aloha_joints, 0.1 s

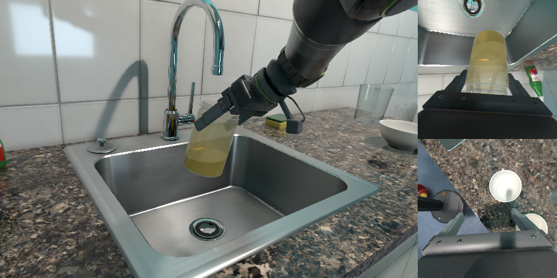R joints 50 -8 70 26 -111 105, 602 13 1142, -5 41 -91, 98 21 4, 110. L joints -25 60 99 7 -63 77, 314 687 1018, 26 69 -68, -84 51 19, 88. Torso joints 930. Camera -260 617 1190, 93 13 -34, 17 -98 8
[-0.437, 1.041, 1.729, 0.116, -1.102, 1.350, 0.80, 0.868, -0.139, 1.226, 0.447, -1.937, 1.835, 1.00, 0.930]

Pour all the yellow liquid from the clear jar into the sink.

[-0.461, 1.001, 1.671, -0.033, -1.186, 1.275, 0.71, 0.868, -0.138, 1.225, 0.447, -1.936, 1.834, 1.00, 0.930]
